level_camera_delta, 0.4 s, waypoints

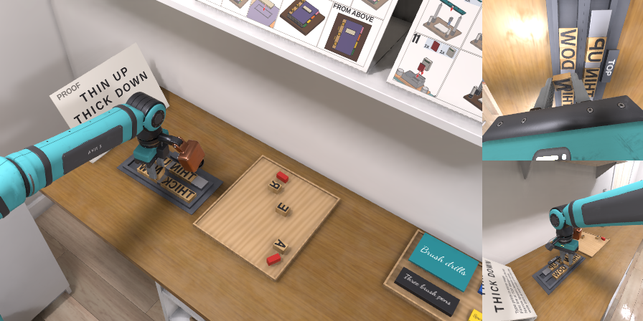R -237 1059 908, 1 100 0, 41 0 91, 33. Base. Camera 1137, 0 75 67, 100 -1 0

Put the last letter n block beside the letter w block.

R436513559500519501496
